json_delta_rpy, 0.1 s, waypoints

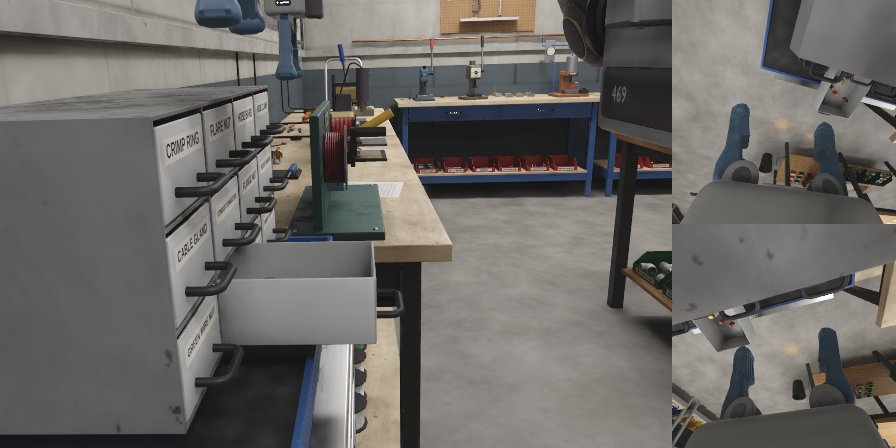R 437 -226 254, 0 0 -100, 0 -100 0, 72. L 426 161 294, 0 0 -100, 0 -100 0, 72. Camera 348 549 261, 4 -96 -26, -100 -4 -3

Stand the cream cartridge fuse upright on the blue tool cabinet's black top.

{"right": {"grip": 0.44}}
